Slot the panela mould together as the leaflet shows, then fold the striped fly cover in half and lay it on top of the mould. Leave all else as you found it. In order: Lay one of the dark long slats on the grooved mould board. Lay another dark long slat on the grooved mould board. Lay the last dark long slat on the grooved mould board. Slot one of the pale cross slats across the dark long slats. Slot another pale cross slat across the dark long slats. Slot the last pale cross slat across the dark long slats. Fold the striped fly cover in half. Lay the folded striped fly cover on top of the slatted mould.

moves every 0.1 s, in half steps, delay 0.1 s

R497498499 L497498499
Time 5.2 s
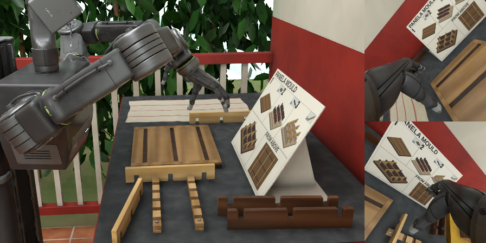C520 R515598544500600499600500494081t513490603i518589604m503589605r489590602l476588586e478546470 L493602625501600500400501506080t513510603i518411604m503411605r489410602l476412586e399564650

R497500497
R493502499504502505500
R486506502512504512500e501502493
R474510505521508521500e499502487
R463514511530512532500e499500483 L498498496
R450514516538516544500e498502477
R440508523549522554500e499502470
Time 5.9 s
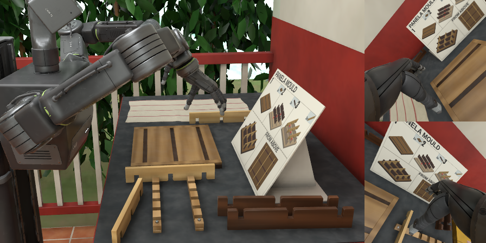C520 R511600545488599511599513490081t513490603i518589604m503590605r489590602l476588586e477546467 L493602625501600500400501506080t513510603i518411604m503411605r489410602l476412586e400564650

R430498530559530565500e498504461
R425482537566540575500e497506455
R425460542573550587500e495508452
R431436545580560597500e493510446
R446408545585570606500e490512441
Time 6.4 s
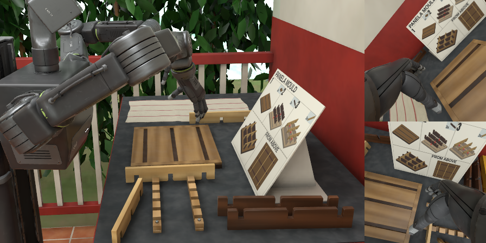C520 R495596555453565560573566484081t513490603i518589604m503590605r489590602l476588586e476546459 L493602624501600500400501506080t513510603i518411604m503411605r489410602l476412586e400564650

R470384540587580616500e488514437
R500362529589590624500e487516433
R535352510589596635500e485518430
R572350484586602643500e482520429
R607362455584606653500e478522429
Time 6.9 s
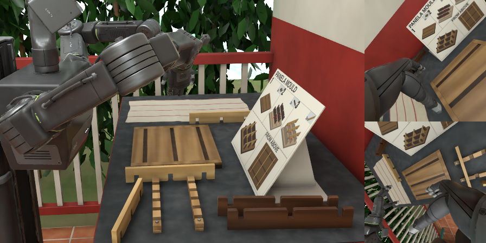C520 R495571562476492597505599510081t513490603i518589604m503590605r489590602l476588586e473548446 L493602624501600500400501506080t513510603i518411604m503411605r489410602l476412586e400564650

R631384426582606658500e476524430
R644412398580606663500
R641446377577602667500
R624480363574596669500
R597508358571590668500e465518439
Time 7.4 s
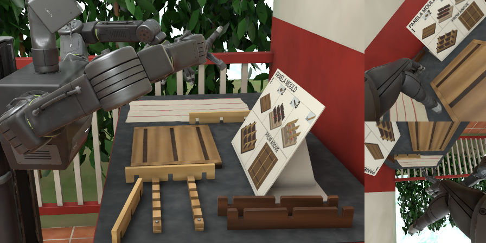C520 R526552542577475559450535579081t513490603i518589604m503590605r489590602l476588586e468552433 L493602624501600500400501506080t513510603i518411604m503411605r489410602l476412586e400564650

R564534362567582663500
R533560368558576658500e464520446
R507586373548570652500
R487608376535564642500
R470626377522558633500
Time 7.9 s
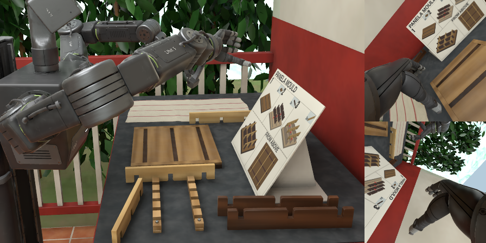C520 R535563518587546520494470595081t513490603i518589604m503590605r489590602l476588586e460556422 L493602624501600500400501506080t513510603i518411604m503411605r489410602l476412586e400564650

R459640378508550622500e465522457
R451646380499540611500e466524461
R444642385493530598500e469524466
R442628395491522586500e470524470
R443608410492514572500
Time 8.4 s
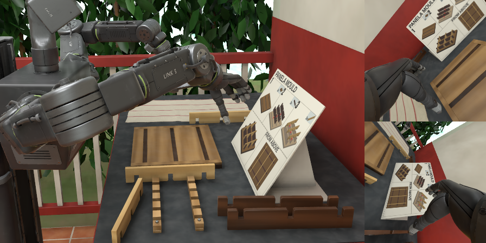C520 R525592494534594504544481588081t513490603i518589604m503590605r489590602l476588586e454561415 L493602624501600500400501506080t513510603i518411604m503411605r489410602l476412586e400564650

R449584429494508558500e482516480
R459558450497504541500
R473534471498502525500
hold
hold
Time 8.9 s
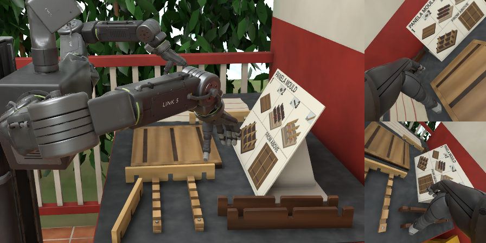C520 R516606483502600500552499585081t513490603i518589604m503590605r489590602l476588586e451563411 L493601624501600500400501506080t513510603i518411604m503411605r489410602l476412586e400563650

R497502497499500503500
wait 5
R497498499
R497498497
hold
hold
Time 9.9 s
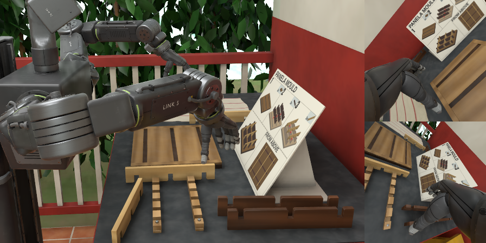C520 R515606482500600500552500585081t513490603i518589604m503590605r489590602l476588586e451563411 L493602624501600500400501506080t513510603i518411604m503411605r489410602l476412586e400563650

R497498499
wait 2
R507500497500494500500t500505501i500495501m500495500r500495500l500497502
R516500492500488500500t500510501i500490501m500489500r500489500l500492504
R531506486500480500500t500511501i500487501m500488500r500488500l500491504
R544510480500472500500t500512500i500488500m500488500r500488500l501491504
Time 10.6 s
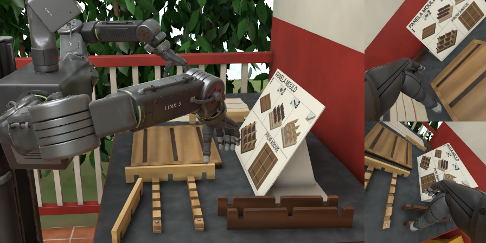C520 R518606481500600500548500588068t513499605i518579606m503580605r490580602l476581589e452564412 L493601624501600500400501506080t513510603i518411604m503411605r489410602l476412586e400563650

R552518478500466500500t500512500i500489500m500488500r500488500l501492502
R559524479501464497500t500512500i500489500m500488500r500488500l500491501e549520530
R561532480501464497500t500505500i500498500m500499500r500494500l500493500
R564538481501464497500t501520497i500491499m500495499r500495500l500493500
R567550482499464498500t500502500i500497500m500496500l500496500
